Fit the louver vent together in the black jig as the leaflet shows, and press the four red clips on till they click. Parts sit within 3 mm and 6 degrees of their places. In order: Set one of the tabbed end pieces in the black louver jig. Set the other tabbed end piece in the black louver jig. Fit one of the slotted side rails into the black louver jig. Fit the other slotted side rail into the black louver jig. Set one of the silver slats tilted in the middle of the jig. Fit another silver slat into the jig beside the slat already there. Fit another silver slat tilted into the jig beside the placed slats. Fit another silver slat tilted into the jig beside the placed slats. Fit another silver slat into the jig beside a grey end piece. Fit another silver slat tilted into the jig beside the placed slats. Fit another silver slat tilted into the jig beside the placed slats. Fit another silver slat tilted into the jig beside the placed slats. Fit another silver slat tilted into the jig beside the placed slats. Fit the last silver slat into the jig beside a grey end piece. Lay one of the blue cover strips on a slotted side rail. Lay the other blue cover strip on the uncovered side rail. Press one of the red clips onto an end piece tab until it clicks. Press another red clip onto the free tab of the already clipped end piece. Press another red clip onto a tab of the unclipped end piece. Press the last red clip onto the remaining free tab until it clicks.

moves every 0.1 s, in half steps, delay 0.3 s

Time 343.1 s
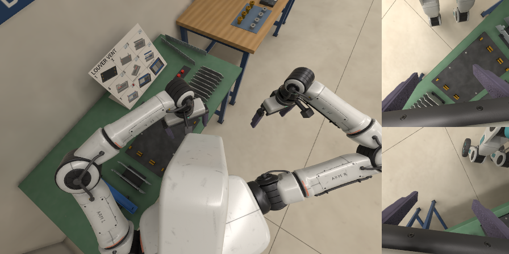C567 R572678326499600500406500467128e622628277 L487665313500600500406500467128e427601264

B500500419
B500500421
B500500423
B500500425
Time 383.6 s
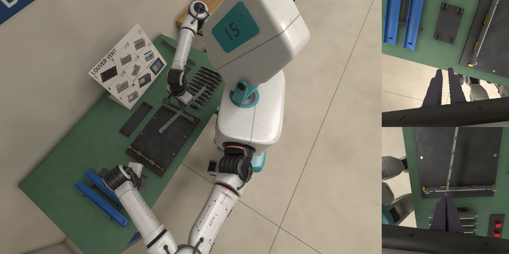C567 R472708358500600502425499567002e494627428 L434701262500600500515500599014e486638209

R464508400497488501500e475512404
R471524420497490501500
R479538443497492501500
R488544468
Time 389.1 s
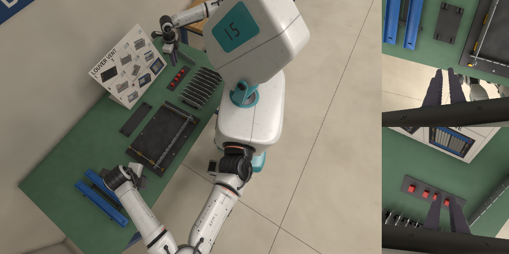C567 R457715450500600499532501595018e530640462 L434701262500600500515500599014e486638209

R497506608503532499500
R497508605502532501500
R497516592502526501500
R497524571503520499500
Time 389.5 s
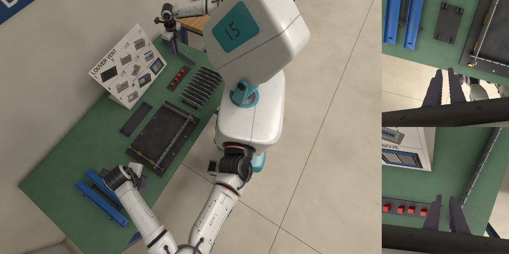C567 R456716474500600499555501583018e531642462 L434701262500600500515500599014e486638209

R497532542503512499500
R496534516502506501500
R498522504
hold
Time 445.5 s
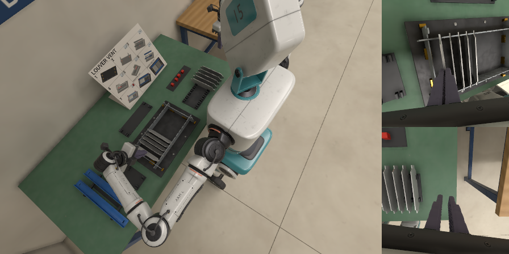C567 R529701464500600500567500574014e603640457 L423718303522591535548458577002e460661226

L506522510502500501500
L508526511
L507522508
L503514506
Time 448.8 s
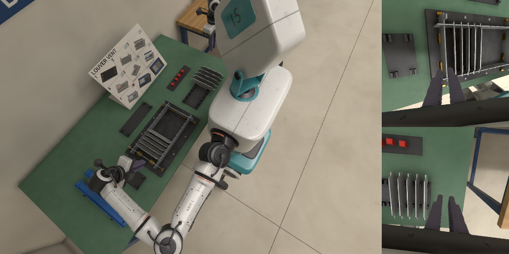C567 R512701460500600500557500582014e590640461 L425710285518590538538457582013e471661217

hold
R503500504 L500500504
hold
L500500500
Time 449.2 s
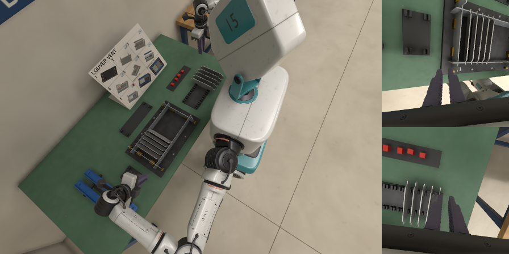C567 R499701455501600500549500587014e573640465 L430710272514590540530457585013e486661208

hold
hold
hold
R500506484 L488496500496502503500
R500512463500502500500 L475492500490506506500
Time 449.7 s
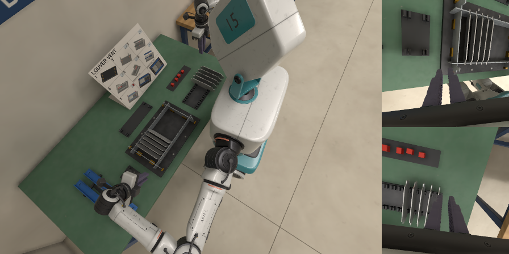C567 R500701456500600500549500587014e574640465 L430710273514590540530457585013e485661208

R499518440 L458486497482510508500
R502524419500502500500 L444480499475514512500
R502528410500504500500 L436478499473514512500
R501530407 L436478496473514512500
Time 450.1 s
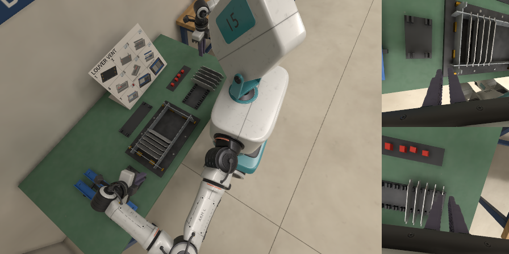C567 R500702450500600500550500587014e573640465 L426709273513593535534463586013e482659210

R500532409497504501500e457480495 L436476496473516515500
R500534413497504501500 L437476497473514515500
R500536429 L451482498480510512500
R499538447497502501500 L469488499487508507500
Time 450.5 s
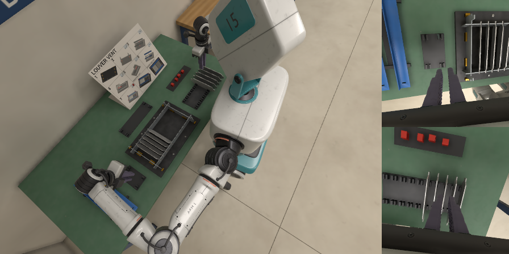C567 R500709430500600501552499586014e567639465 L412704272507599514546484587013e469650217

R500538470 L484494500494504503500
R501534489
R501520498500500500500
hold
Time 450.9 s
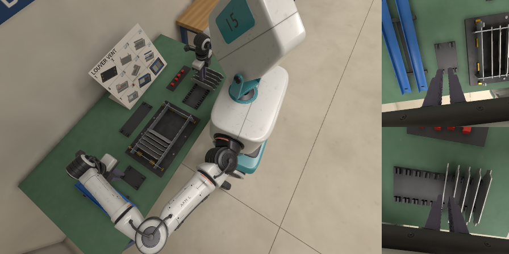C567 R500717416500600500553500585014e557636464 L403700272501600501554499584013e461644225

hold
hold
R497514501
R497528501
R500534500
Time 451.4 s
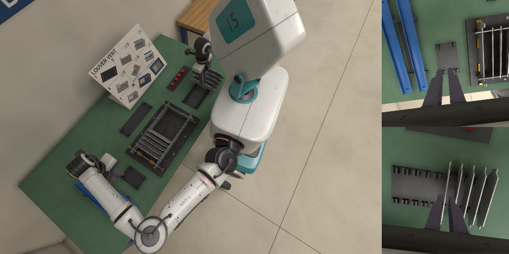C567 R500721415500600500554500584014e555637464 L403700272500600500554500584013e461644225

R500532500
R500520500
hold
hold
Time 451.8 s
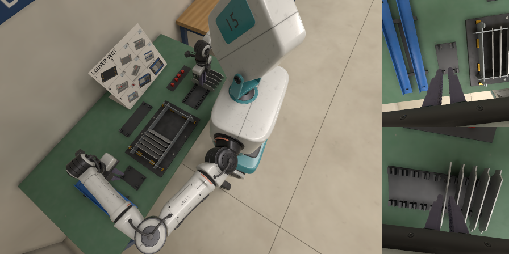C567 R500726415500600500553500585014e553639464 L403700272500600500554500584013e461644225

R500498500499500502486
hold
R500500500
hold
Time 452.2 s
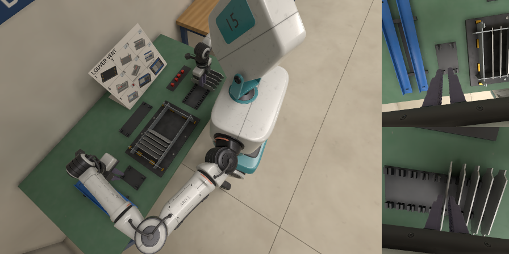C567 R500728415500600500553500585014e553640464 L403700272500600500554500584013e461644225

hold
hold
hold
hold
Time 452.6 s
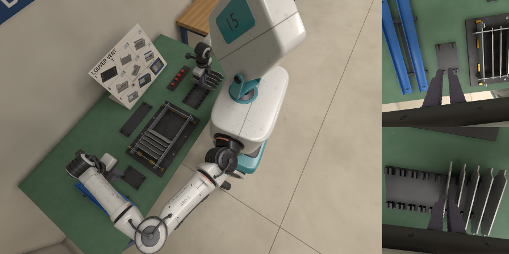C567 R500728415499600500553501585003e553640465 L403700272500600500554500584013e461644225

R500480500e502484496
R496456495
R481440473496500503500
R464438450492500502500
R448454428488500505500
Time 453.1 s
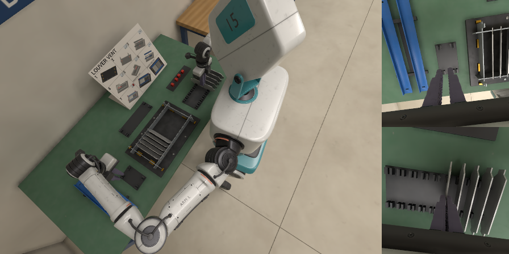C567 R500726415499600500553501584003e554639464 L403700272500600500554500584013e461644225

R438472413486500508500
R434486409486500508500e424480467
R433490406485500510500e426484461
R431492405485500510500e429496463
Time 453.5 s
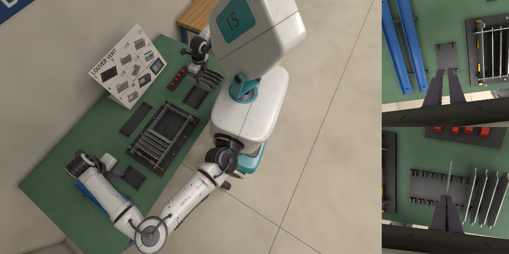C567 R492714405497600495553506584003e546633461 L403700272500600500554500584013e461644225

R433492406485500510500e433500461
R432492408484500509500e436502458
R430490407483500511500
R430490407484500512500
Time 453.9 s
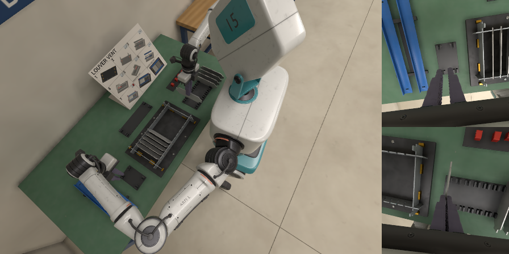C567 R477711385491598485553518583003e529630453 L403700272500600500554500584013e461644225

R432492408487500511500
R435500411486502508500
R439510416486502508500
R449522431491500509500
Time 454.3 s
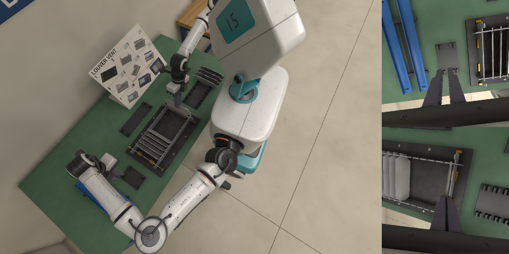C567 R462709364484595474551531581003e515631442 L403700272500600500554500584013e461644225

R462532449494500506500
R474536468495500504500
R486536481
R491522491
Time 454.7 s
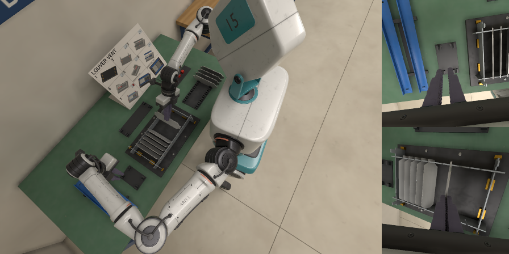C567 R450711346480592466549540577003e503635431 L403700272500600500554500584013e461644225

hold
hold
hold
hold
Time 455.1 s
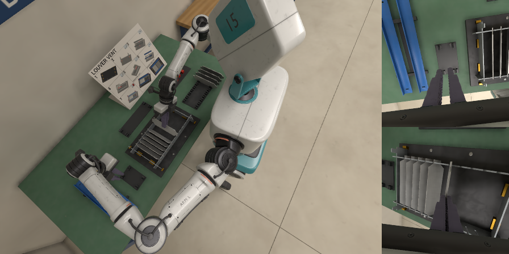C567 R446718340478591464549542577003e499639426 L403700272500600500554500584013e461644225

R500504500
R499508497
R497514494499500502500
R496520491
R496524491e492504486
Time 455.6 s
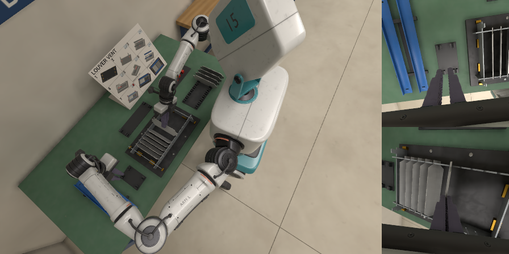C567 R446719340478591464549542577003e499640426 L403700272500600500554500584013e461644225

R493522492e492504486
R494518494
R498514495
R499506497
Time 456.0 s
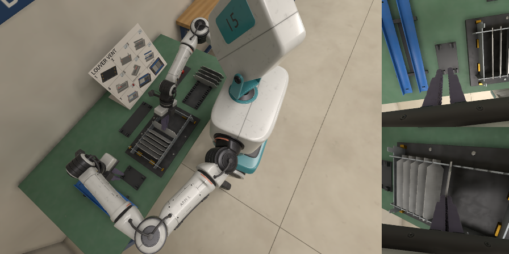C567 R445723338477590464548543577003e498641425 L403700272500600500554500584013e461644225

hold
hold
R500502500501500498511
hold
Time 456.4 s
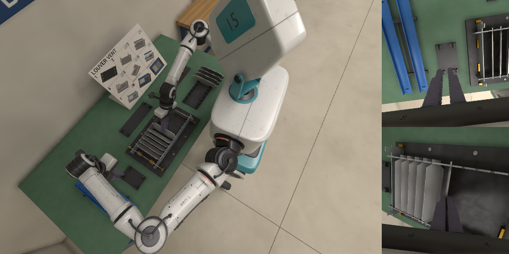C567 R444725337477590464548543576003e497642423 L403700272500600500554500584013e461644225

hold
R500504500500500500500 L500500500
hold
hold
R500498500
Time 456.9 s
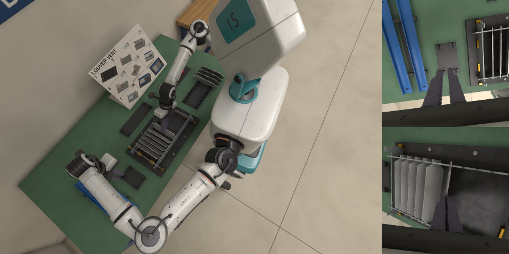C567 R444725337477591464548542577003e497642423 L403700272500600500554500584013e461644225

hold
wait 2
R505482507
R511464517
R525450537503500499500
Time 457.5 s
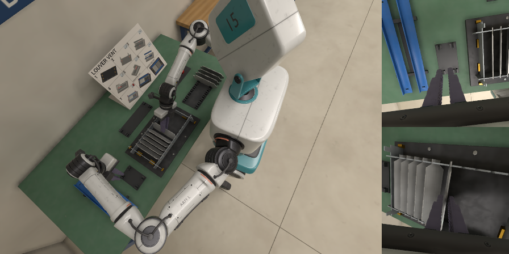C567 R444726337477591464548542577014e497642423 L403700272500600500554500584013e461644225

R539446558505500496500
R551460574508500493500
R559478583511500492500
R564492588511500492500
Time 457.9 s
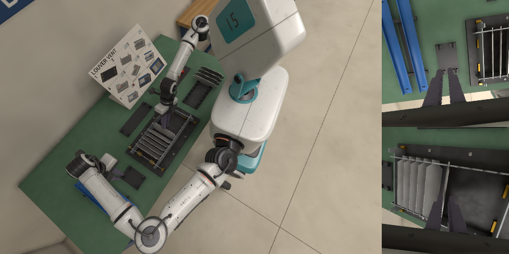C567 R447719342477591465548542577014e500638427 L403700272500600500554500584013e461644225

R564500590512500491500
R564502590512500491500
R564502590512500491500e563486544
R564502590515500490500e564488542
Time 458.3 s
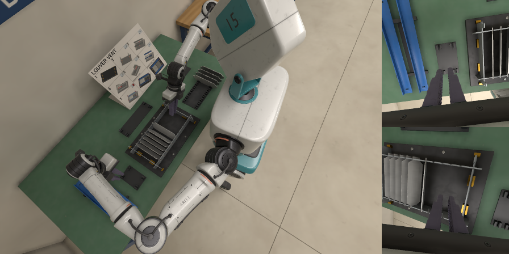C567 R459713359481594471550534579014e512632440 L403700272500600500554499584013e461644225

R564502590515500490500e566498541
R564502590512500491500e571500537
R564502590512500491500
R564502590515498490500
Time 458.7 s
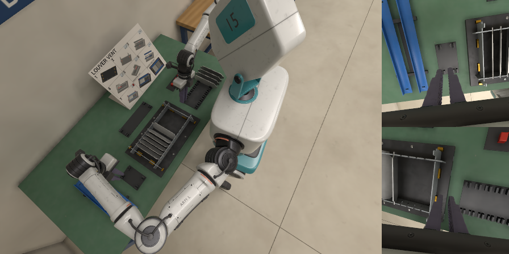C567 R473713379487597480552524582014e526630451 L403700272500600500554499584013e461644225

R564502590515498490500
R563504589512500491500
R562508587512502491500
R554514576511500492500e565516511
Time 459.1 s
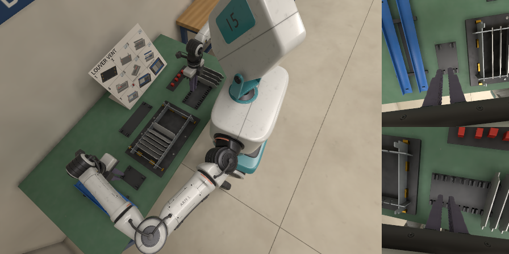C567 R487713399493599489553513584014e543632460 L403700272500600500554500584013e461644225

R541522559510500494500e546516507
R525530534507500495500
R510534515
R503522504
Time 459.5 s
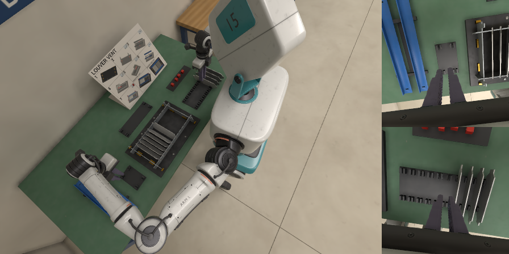C567 R500715417498600497554504584014e561636464 L403700272500600500554500584013e461644225

hold
hold
hold
R497514501
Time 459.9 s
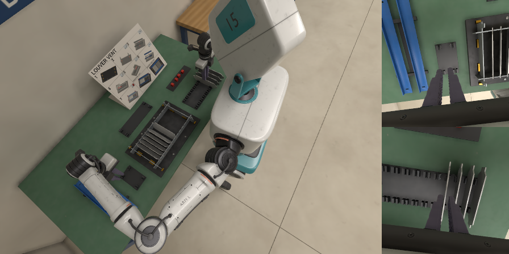C567 R504721422500600500554500584014e564640465 L403700272500600500554500584013e461644225

R497528501
R500536500
R500532500
R500520500
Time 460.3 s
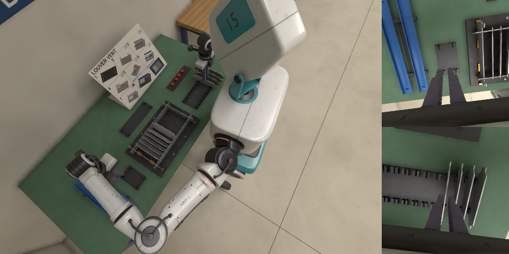C567 R504722422500600500554500584014e563640465 L403700272500600500554500584013e461644225

hold
hold
R500498500500500500487
hold
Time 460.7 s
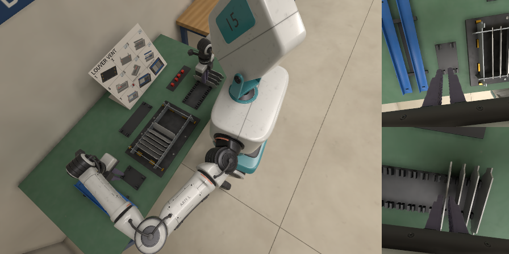C567 R503728422500600500554500584014e561642466 L403700272500600500554500584013e461644225

R500500500
hold
hold
hold
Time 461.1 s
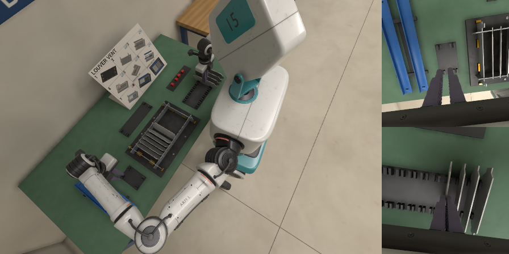C567 R503728422500600500554500584003e561642466 L403700272500600500554500584013e461644225

R500482500
R495462493499500502500
R476454469495500504500
R459456441493500505500e450464486
R443466421490500506500e430462482
R435476411486500508500e423472478
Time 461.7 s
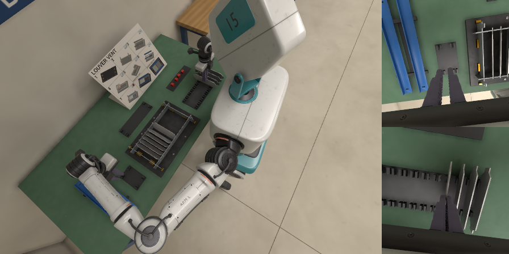C567 R503724421500600500554501584003e562641466 L403700272500600500554500584013e461644225

R435482407484500509500e426484477
R435484407484500509500e427486471
R433484406485500510500e427488467
R430484407484500512500e431492464
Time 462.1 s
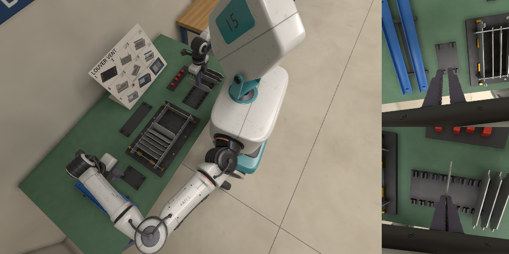C567 R492716405495600493553509584003e547634462 L403700272500600500554500584013e461644225

R432484408484500512500
R434484409485500510500
R432484408485500510500
R432486408485500510500
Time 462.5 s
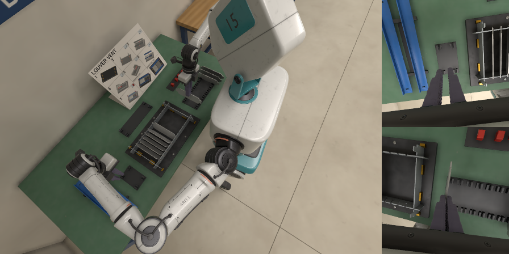C567 R477713384488598482552522582003e531631454 L403700272500600500554500584013e461644225

R435494411485500510500
R441504417488500509500e447510450
R451518432491500509500e457514458
R462532449493500505500e463522464
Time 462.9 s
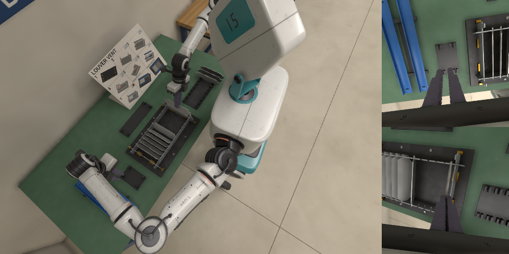C567 R462709364482594472550533580003e516631444 L403700272500600500554500584013e461644225

R474538468
R485536482
R492522493
hold
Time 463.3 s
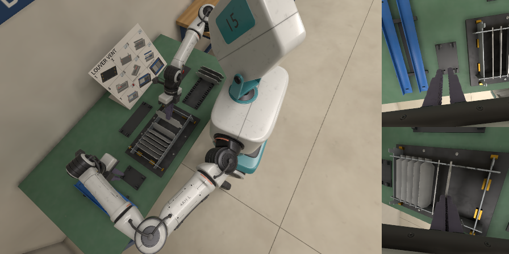C567 R451713348478591465548541577003e505635434 L403700272500600500554500584013e461644225

hold
hold
R498502499
R497506496
